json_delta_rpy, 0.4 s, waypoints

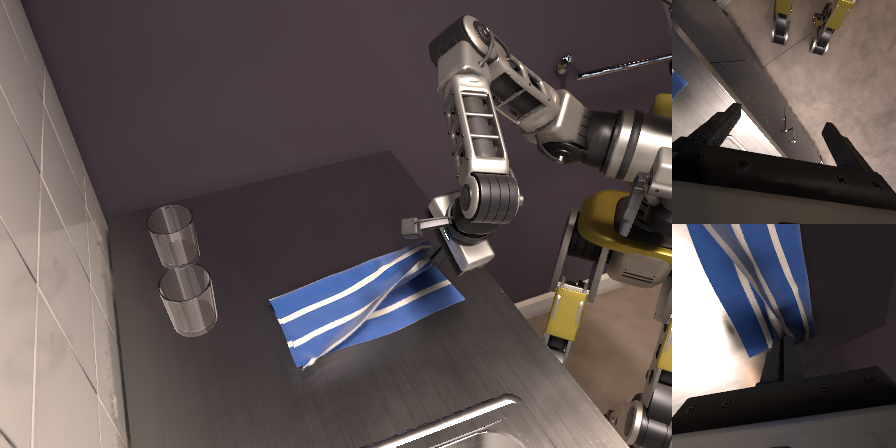R 384 -363 991, -29 -34 -89, -58 -68 45, 3. L 336 -55 1102, 0 0 -100, 0 100 0, 110. Camera 1040 -223 1637, -68 -33 -66, -41 91 -3

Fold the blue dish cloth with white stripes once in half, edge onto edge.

{"right": {"position": {"x": 3.4, "y": 30.9, "z": -37.7}, "rotation": {"roll": -6.6, "pitch": 5.8, "yaw": -0.3}, "grip": 0.05}, "left": {"position": {"x": 0.5, "y": 0.1, "z": -0.3}}}
